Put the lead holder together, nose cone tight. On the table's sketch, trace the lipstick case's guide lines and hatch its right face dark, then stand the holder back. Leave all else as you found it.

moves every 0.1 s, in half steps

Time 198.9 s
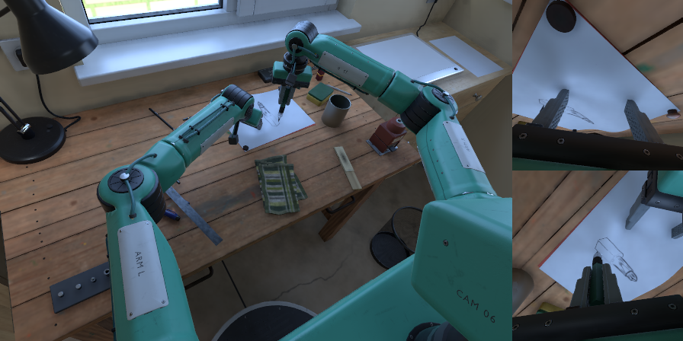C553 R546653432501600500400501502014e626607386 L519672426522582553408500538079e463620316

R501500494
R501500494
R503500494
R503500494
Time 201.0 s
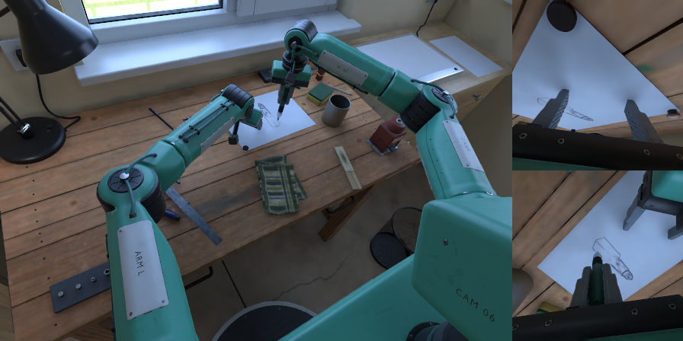C553 R544652432500600500400500502014e624607386 L519672426522582553408500538079e463620316

R477496507
R477498507
R475500506
R473500504
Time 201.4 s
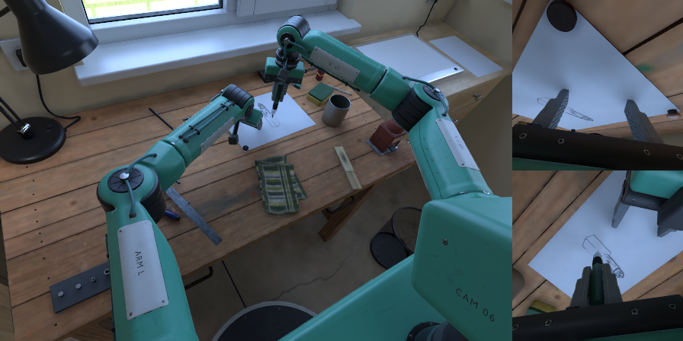C553 R539652434500600500400500502014e618606387 L519672426522582553408500538079e463620316

R473500504
R475500504
R483500504
R490502502
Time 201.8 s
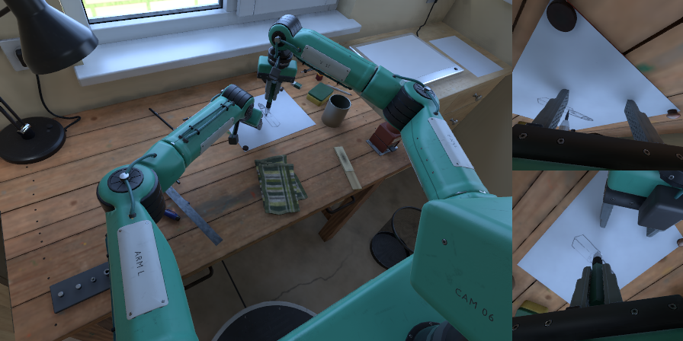C553 R534652436501600500400501502014e613606387 L519672426522582553408500538079e463620316

hold
hold
hold
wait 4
R498500498
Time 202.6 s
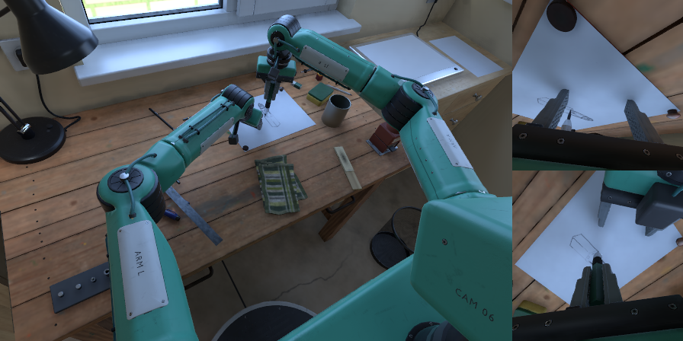C553 R534653436500600501400500502014e612606387 L519672426522582553408500538079e463620316

hold
R499502496
hold
hold
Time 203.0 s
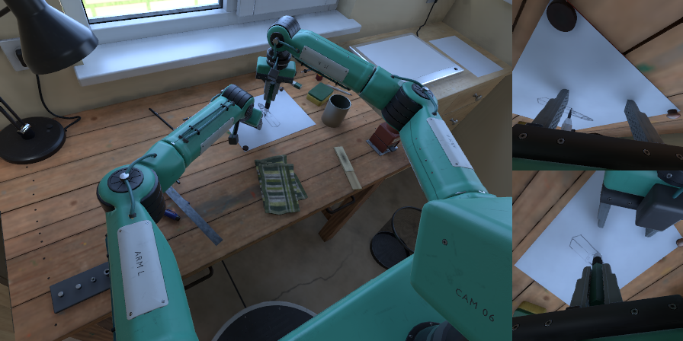C553 R534653436500600501400500502014e612607387 L519672426522582553408500538079e463620316

hold
R500500498
R503500496
hold
R502500498
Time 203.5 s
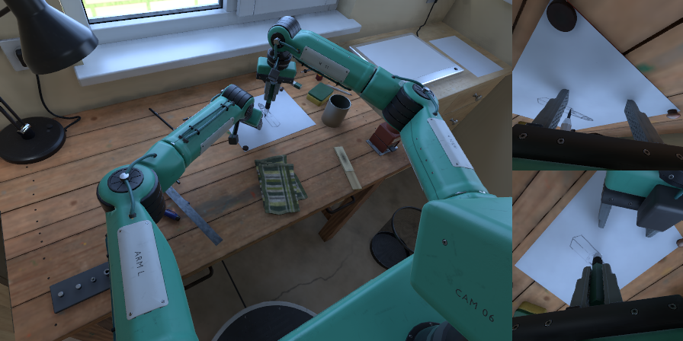C553 R534653436500600501400500502014e613607387 L519672426522582553408500538079e463620316

R502500498
R503500496
R503500496
R502500498
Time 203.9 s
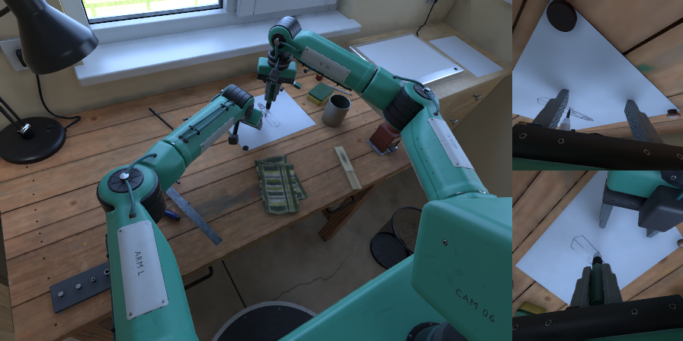C553 R534653435500600501400500502014e614607387 L519672426522582553408500538079e463620316

R502500498
R504500499
hold
hold
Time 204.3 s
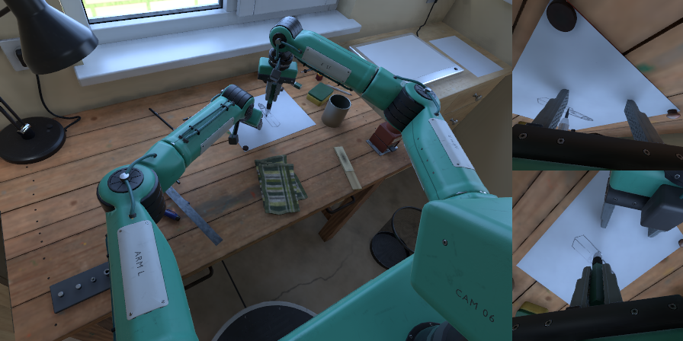C553 R535653435500600501400500502014e614607387 L519672426522582553408500538079e463620316

R502500500
R504500501
hold
hold
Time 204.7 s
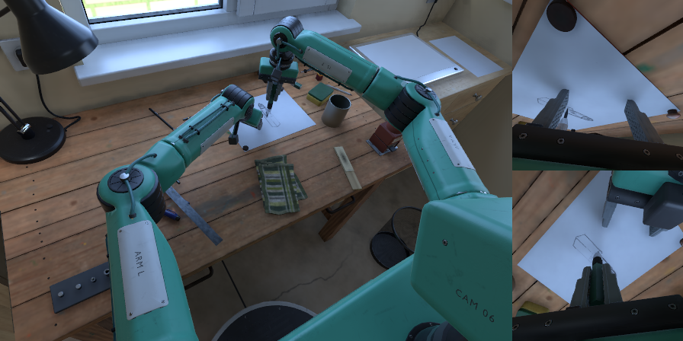C553 R536653436500600500400500502014e615607387 L519672426522582553408500538079e463620316

hold
hold
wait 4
R502500498
R504500501
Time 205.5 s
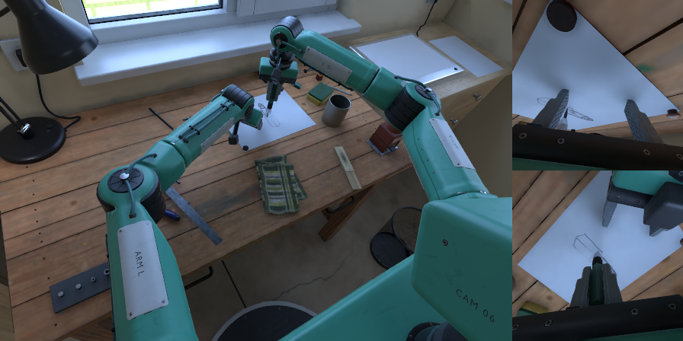C553 R536653436500600501400500502014e615607387 L519672426522582553408500538079e463620316

R504500501
R504500499
R504500499
hold
